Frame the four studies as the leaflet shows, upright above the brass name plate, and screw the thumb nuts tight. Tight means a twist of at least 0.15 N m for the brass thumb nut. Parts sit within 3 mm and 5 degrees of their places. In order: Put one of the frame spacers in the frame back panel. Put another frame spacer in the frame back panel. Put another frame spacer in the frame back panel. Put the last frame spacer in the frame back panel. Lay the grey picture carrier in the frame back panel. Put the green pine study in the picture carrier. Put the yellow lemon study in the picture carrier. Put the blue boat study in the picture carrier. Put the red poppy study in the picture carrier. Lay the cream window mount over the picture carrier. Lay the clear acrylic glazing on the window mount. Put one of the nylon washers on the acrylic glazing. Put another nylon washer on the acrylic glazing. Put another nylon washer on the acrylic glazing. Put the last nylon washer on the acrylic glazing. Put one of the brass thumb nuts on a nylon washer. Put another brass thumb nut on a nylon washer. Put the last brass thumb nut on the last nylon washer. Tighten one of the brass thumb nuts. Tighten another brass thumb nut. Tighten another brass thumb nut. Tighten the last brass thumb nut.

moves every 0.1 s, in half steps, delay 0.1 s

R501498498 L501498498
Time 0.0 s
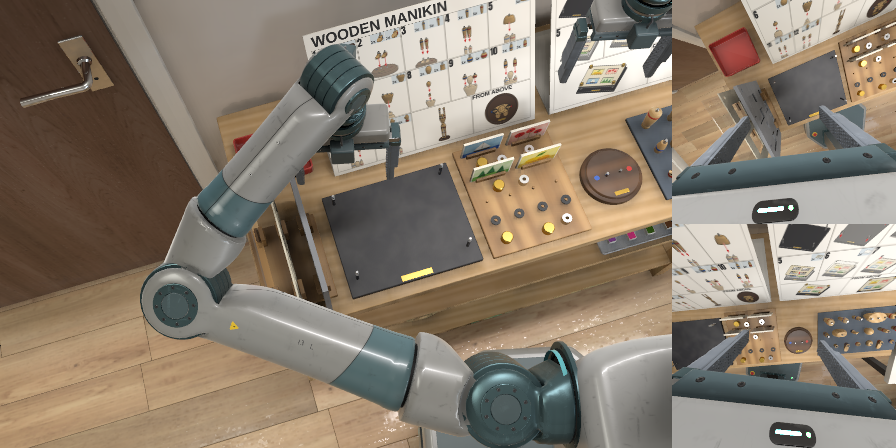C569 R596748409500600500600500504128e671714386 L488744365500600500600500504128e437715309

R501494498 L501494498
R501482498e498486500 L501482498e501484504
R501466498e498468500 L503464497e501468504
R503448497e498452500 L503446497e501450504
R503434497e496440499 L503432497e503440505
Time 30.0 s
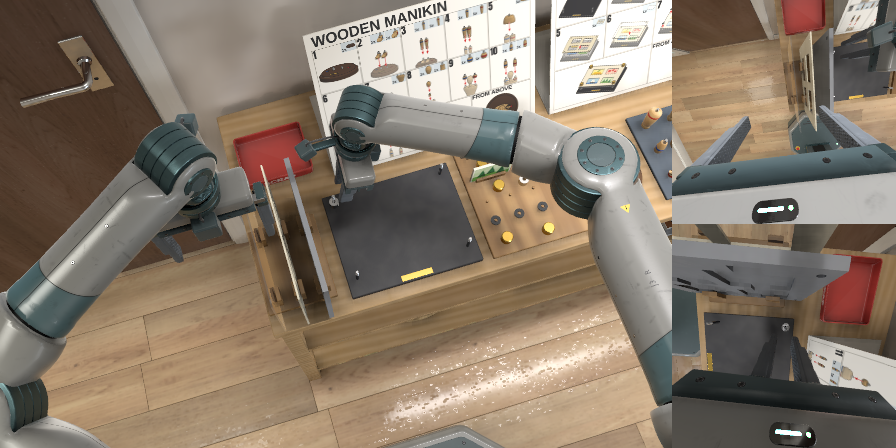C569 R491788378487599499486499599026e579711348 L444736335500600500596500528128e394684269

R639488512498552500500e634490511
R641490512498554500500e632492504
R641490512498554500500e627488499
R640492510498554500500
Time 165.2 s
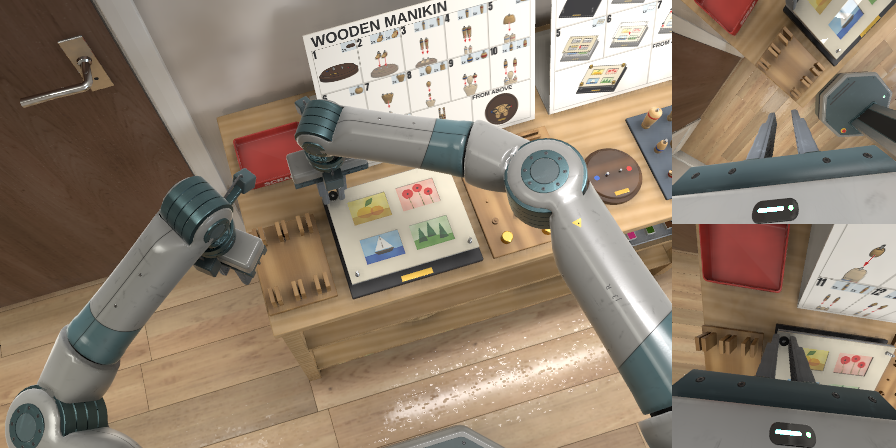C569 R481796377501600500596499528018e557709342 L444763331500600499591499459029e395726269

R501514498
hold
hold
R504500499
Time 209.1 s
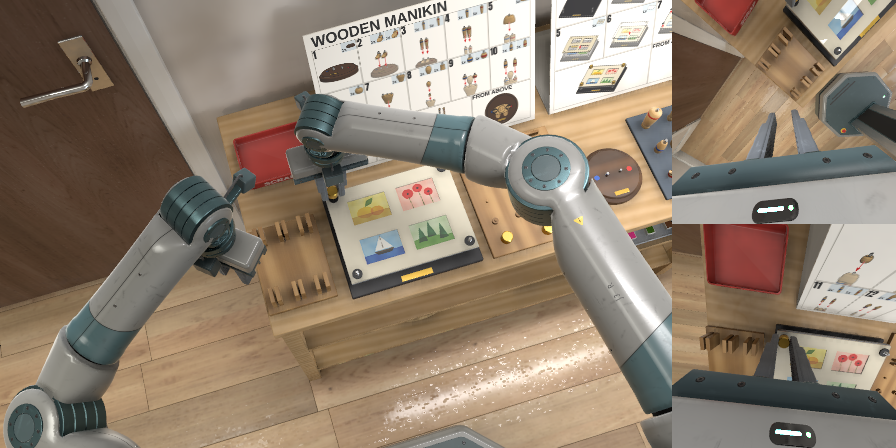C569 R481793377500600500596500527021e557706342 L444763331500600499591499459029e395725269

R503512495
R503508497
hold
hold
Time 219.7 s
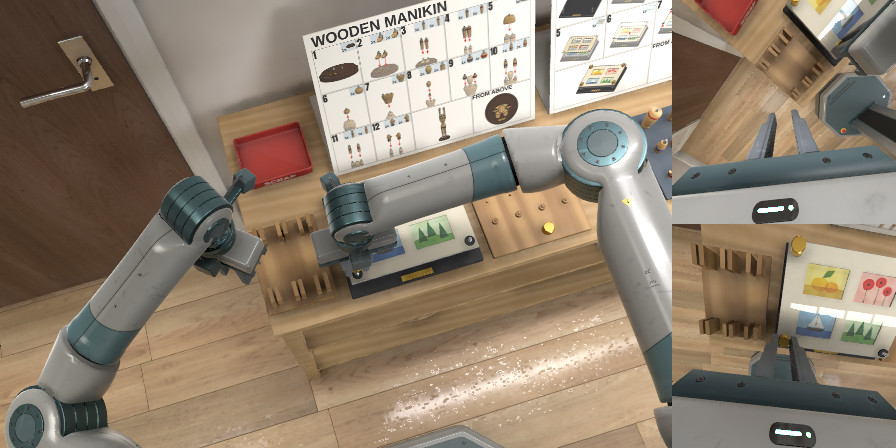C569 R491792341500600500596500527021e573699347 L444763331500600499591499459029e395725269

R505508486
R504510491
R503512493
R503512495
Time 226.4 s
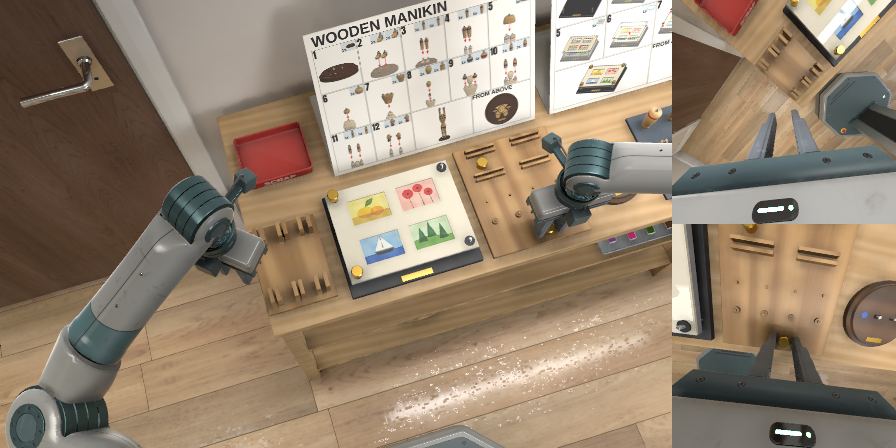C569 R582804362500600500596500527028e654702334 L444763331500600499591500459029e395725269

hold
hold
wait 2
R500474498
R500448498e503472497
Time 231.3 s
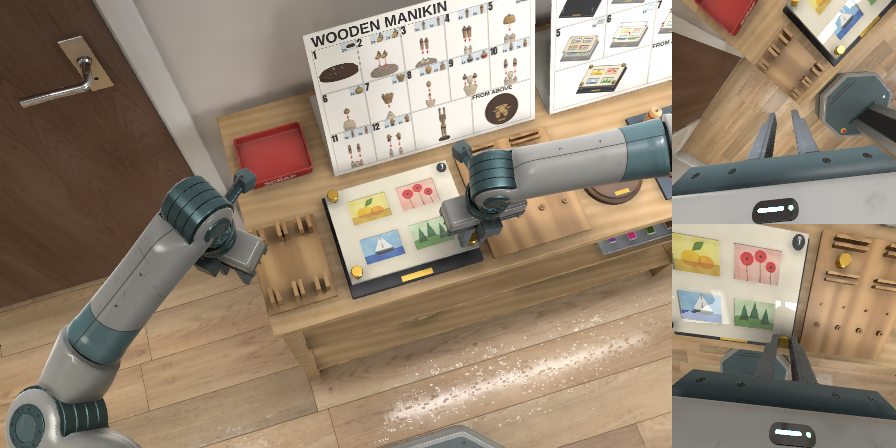C569 R544795354501600500596499527021e623698347 L444763331500600499591500459029e395725269

R500500498500500500509 L525510502500474500500e503478512
L543516506500454500500e504466518
R502494500 L556522509500438500500e508452527
R503478503 L568528511500424500500e514448534
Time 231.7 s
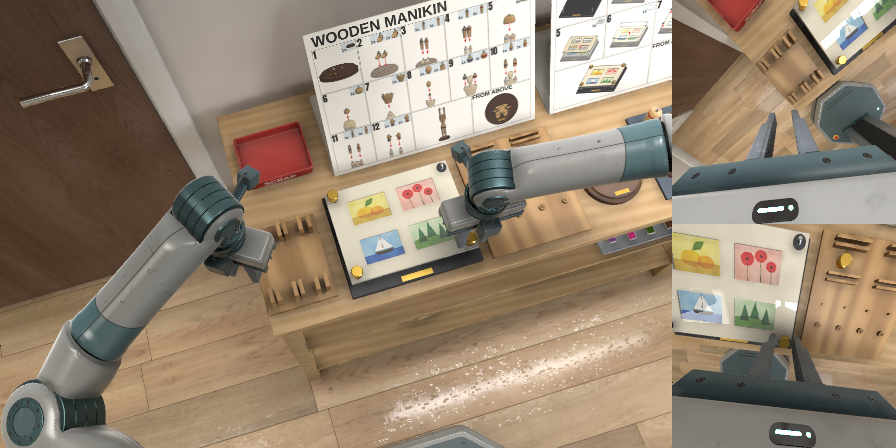C569 R543795354501600500596499527030e622698347 L449765332500600499598500479029e395721271

R505460511 L575534511500416500500e524468540
R512454540 L578534510500412500500e533494544
R519462573 L581536512502410500500e542516548
R526476603 L581536512502408500500
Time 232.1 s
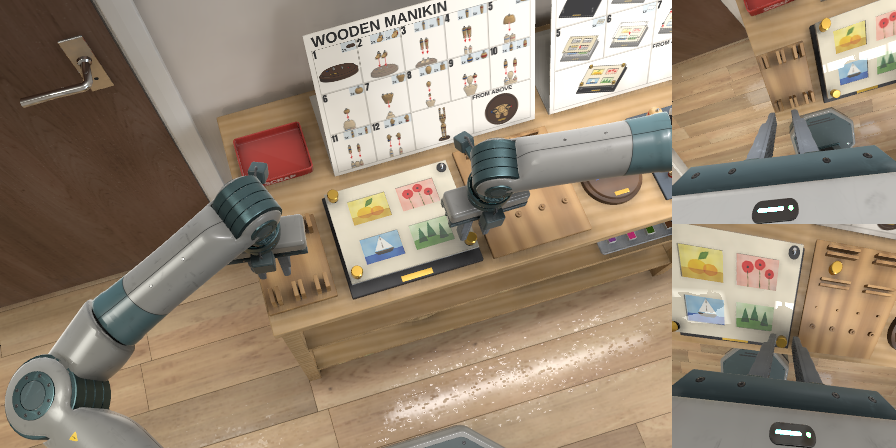C569 R545789360501600500596499527030e624694346 L461771334500600499597500526029e400717278

R530486618499500502500 L581536514501408498500
R531494624e494508501 L581536514500408498500
R531498624 L581536512500410498500
R530510618 L579536512500410500500
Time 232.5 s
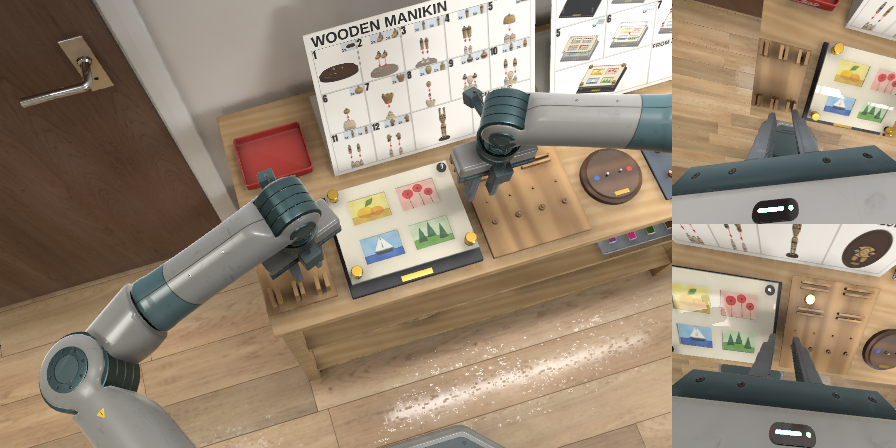C569 R549788379500600499596501527030e624695346 L474777336500600499572500569029e408723285

R526520609502498500500 L579534512502410500500
R522534583 L575534511502414500500e556532536
R515540556 L568532511502422500500
R509530529 L555526507500436500500
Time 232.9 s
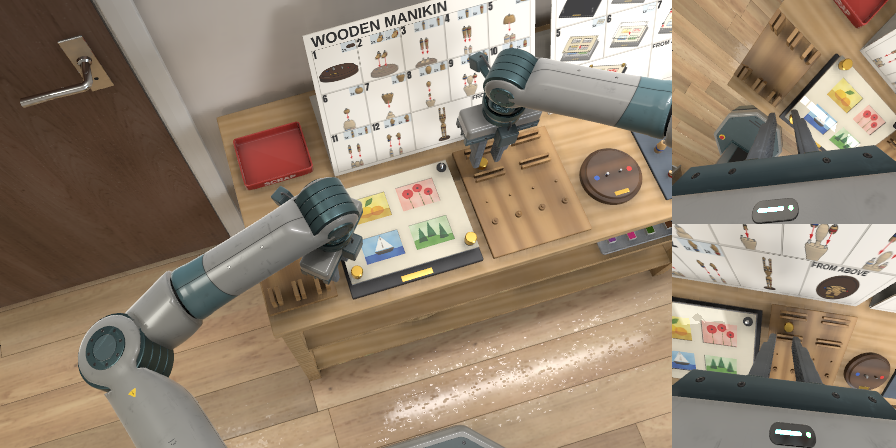C569 R553792395500600499596501528030e620700347 L486783339500600500532500595029e416728292

L542520504500452500500
L525510502500470500500
hold
hold
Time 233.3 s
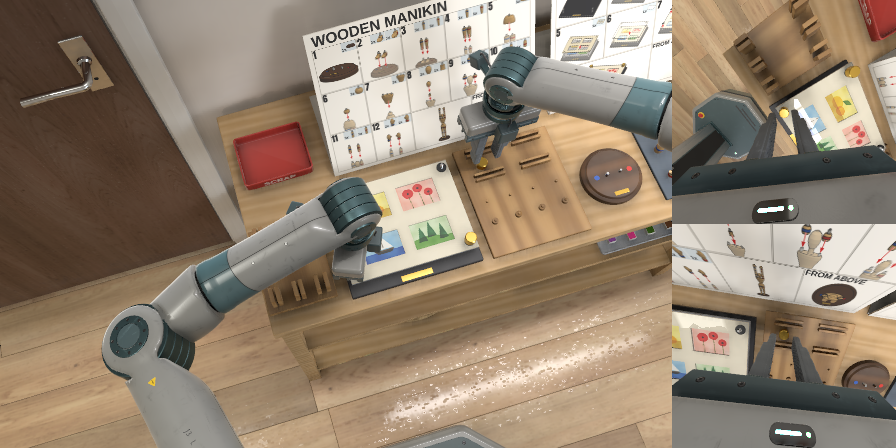C569 R553795396500600499596500528030e619701348 L491785340500600500512500599029e421731294

L501498498
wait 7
R497498497 L497498497
hold
hold
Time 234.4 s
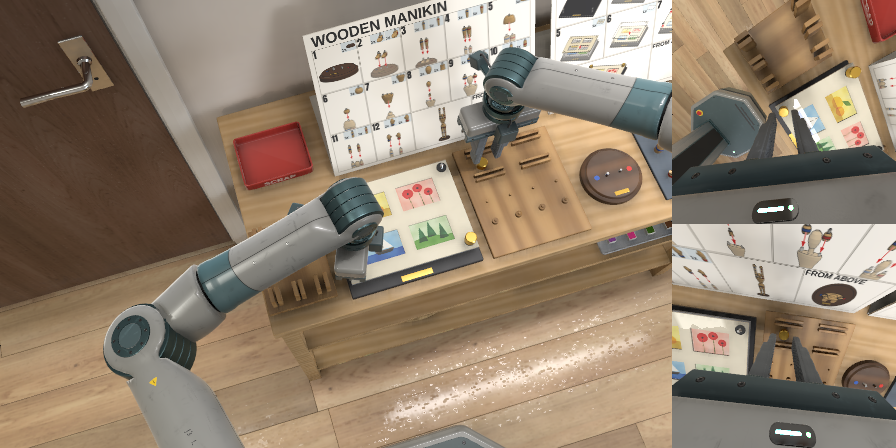C569 R553795396500600499596500528030e619701348 L491785340500600500510500599029e421731294

hold
hold
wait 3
R500520498 L503522497
R502540500502502500500 L506542499502500500500
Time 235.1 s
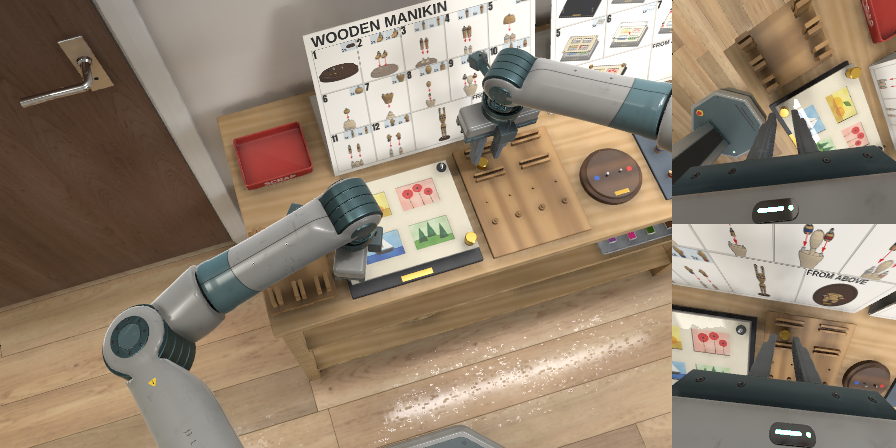C569 R553795396500600499596500528030e619701348 L491785340500600500510500599029e421731294

R502554500 L505554497
R502550500 L502550500
R500532498 L500534498
hold
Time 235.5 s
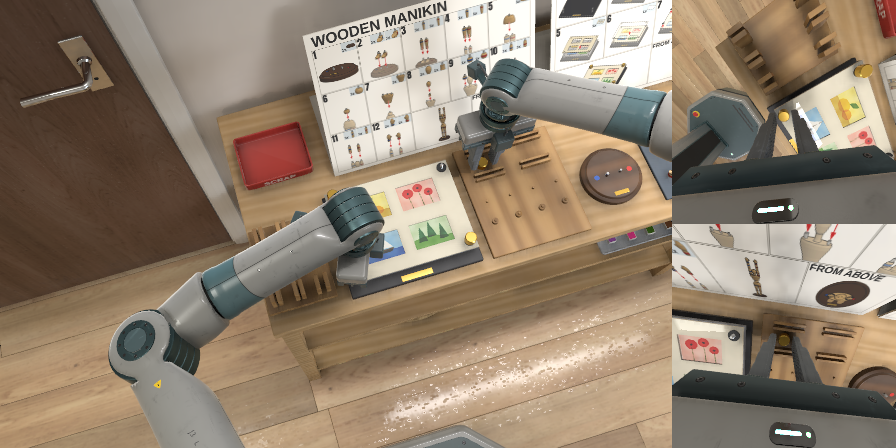C569 R553803396500600500596500527030e618706348 L492793339500600500510500599029e421735293

L500504498
hold
hold
R500498498500500500470
hold
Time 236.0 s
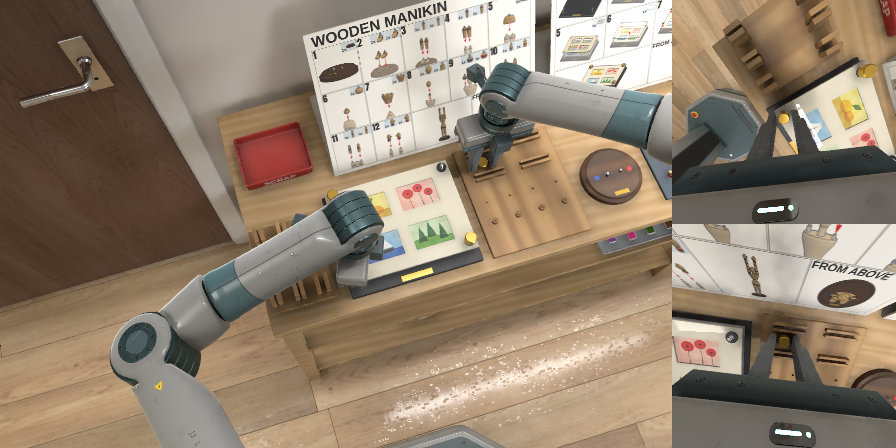C569 R553804396500600500596500527030e618707348 L492795340500600501510499599029e422737292

R500498498
hold
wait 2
R500474498
R500448498500498500500e502470500
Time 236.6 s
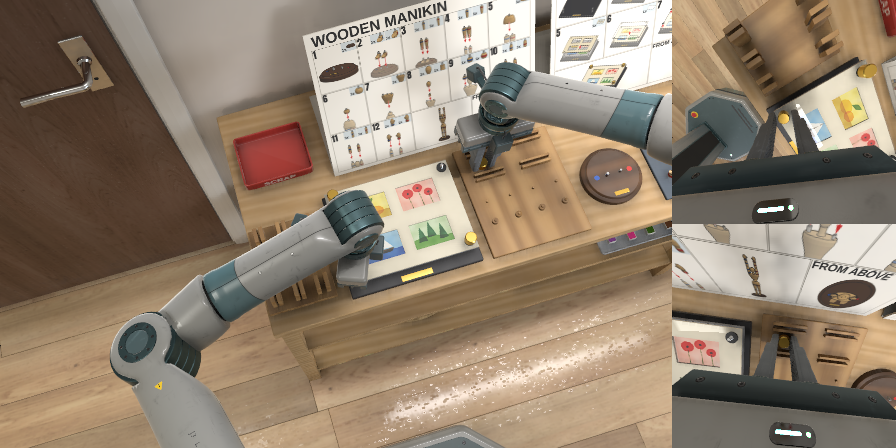C569 R553804396500600500596500527021e618707348 L492795340500600501510499599029e422737292

R500416498500492502500e506454499 Le500500500
R497402497500482500500
R492418494500460500500
R488444493500438500500
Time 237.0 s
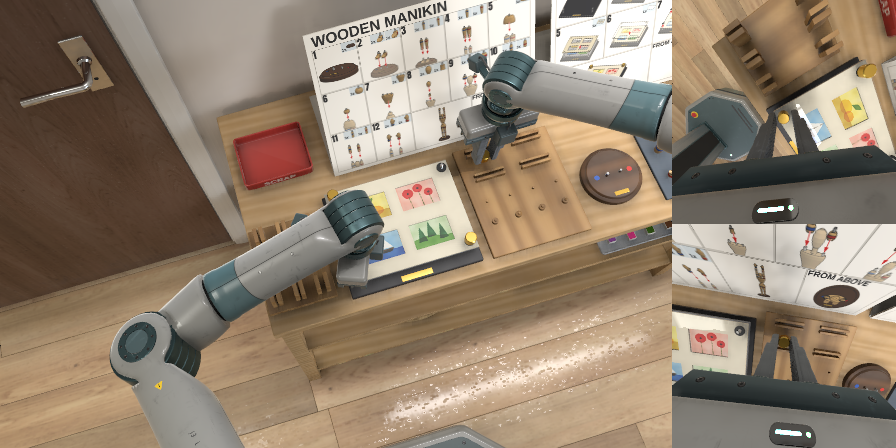C569 R553792396500600500594500533021e620699347 L492795339500600501510499599029e422737292

R484470492500420500500
R484486492500412500500e484500504
R484494492500410500500e481500505
R484496492500408500500
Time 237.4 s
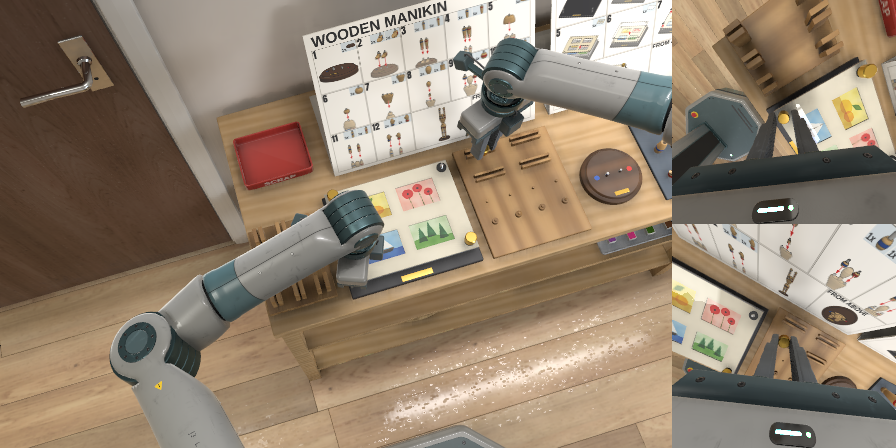C569 R551787395499600500577500564021e619698348 L492795340500600501510499599029e422737292

R482498492500408500500
R482498492500408500500
R482498492500408500500
R484498492500408500500e481510505
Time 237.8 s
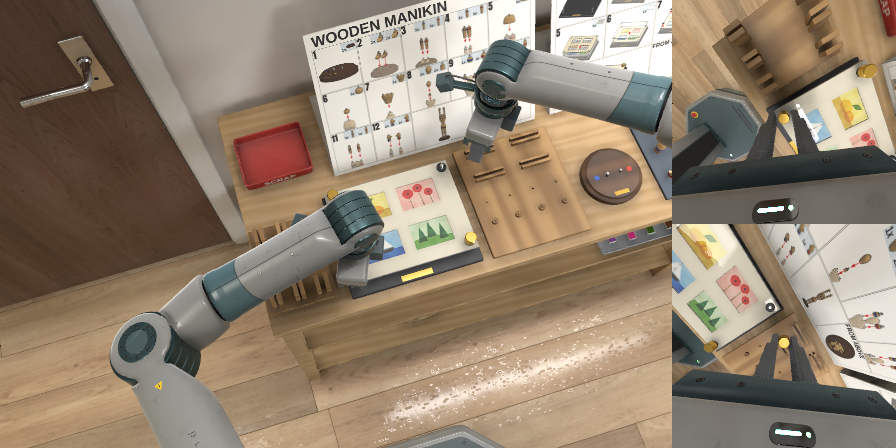C569 R548787394499600499529501596021e617699348 L492795340500600501510499599029e422737292

R484498492502408500500e481506505
R482496492502408500500e479506505
R482496492502408500500e479506505
R482496492500408500500e484506502
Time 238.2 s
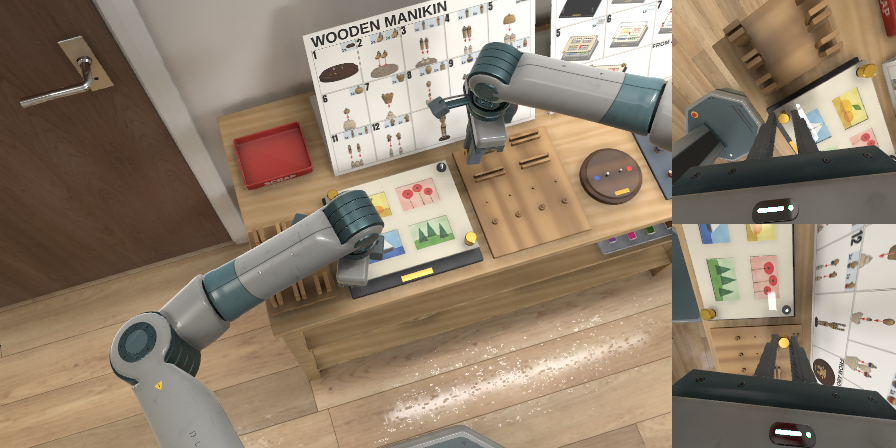C569 R545787393500600500479500598021e615700348 L492795340500600501510499599029e422736292

R484498492500408500500e484506502
R484498492500408500500e482508502 Le500502502
R484498492500408500500e484506502
R482496492500408500500
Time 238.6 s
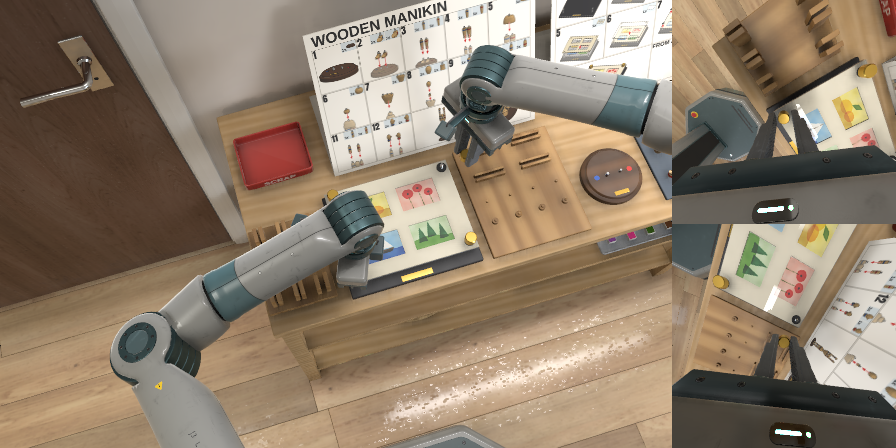C569 R542787392500600500434500575021e613700349 L492795340500600501510499599029e421737292

R484498492500408500500
R482498492500408500500
R484500492500408500500
R486502493500406500500e482510504
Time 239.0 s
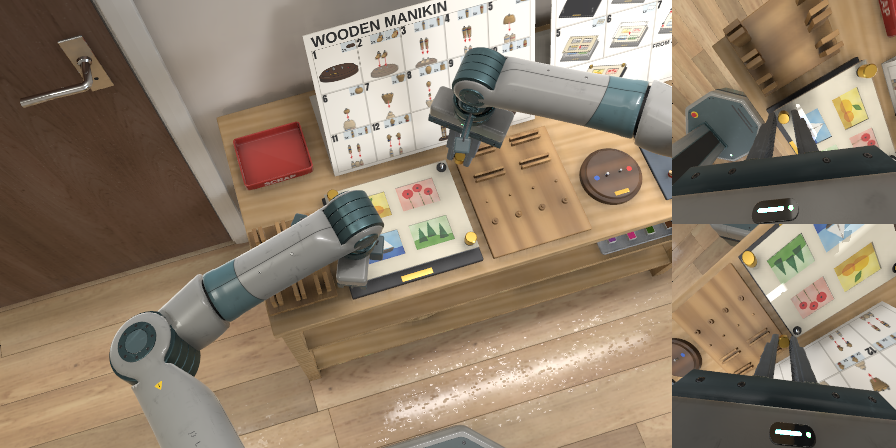C569 R540787391500600500405500533021e611701349 L492795340500600501510499599029e421737293

R486506493500406500500e482508504
R486508493500408500500e482508502
R488512493500408500500e484510502
R488510495500408500500
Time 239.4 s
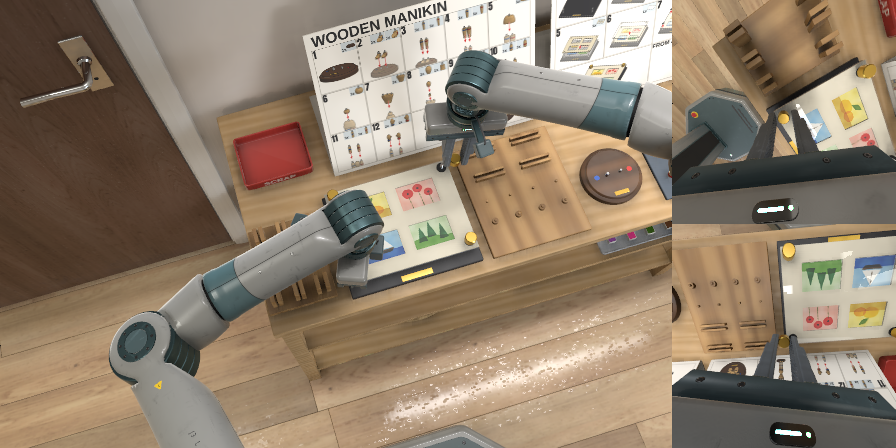C569 R538788391501600500401501488021e610702349 L492795340500600501510499599029e421736292

R490510494500412500500
R490508494500420500500
R493508496500436502500
R495504495500452500500
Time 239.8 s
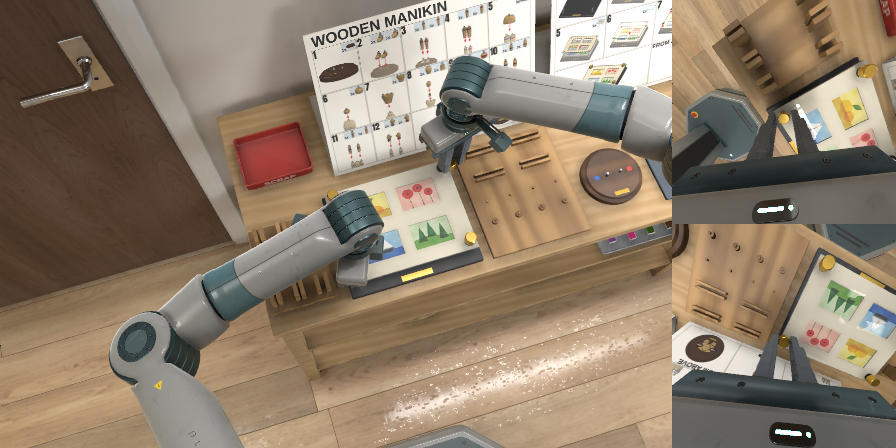C569 R536791390501600500421500439021e608704349 L492795340500600501510499599029e421736292

R497502497500470500500
hold
hold
hold
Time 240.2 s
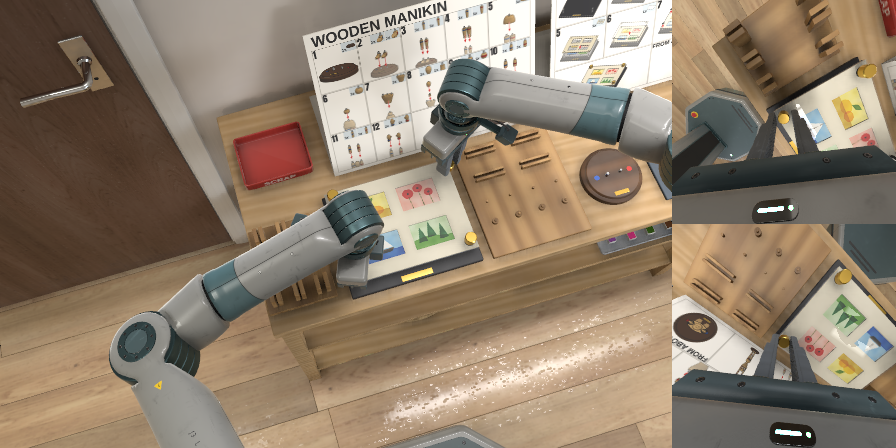C569 R535791390501600500432500426021e608705349 L492795340500600501510499599029e421736292

hold
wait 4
R498500500
R495500503
R491502504
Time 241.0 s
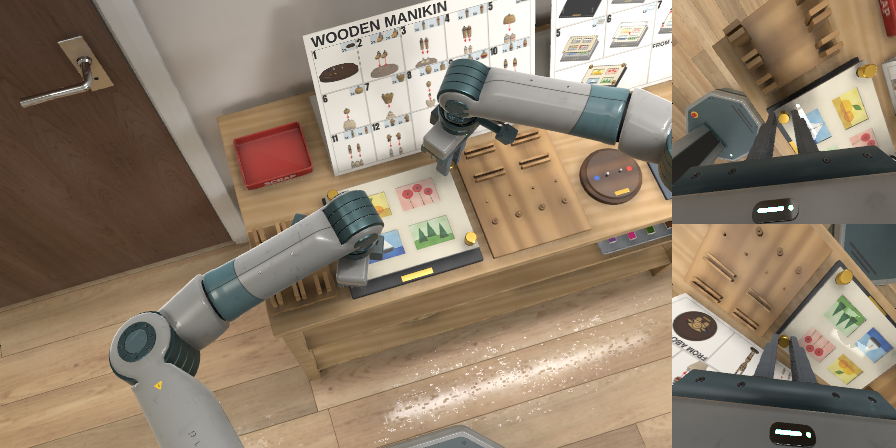C569 R535791390501600500433500426021e607705349 L492795340500600501510499599029e421736292

R489502507
R489502507
R493506506
R495508503
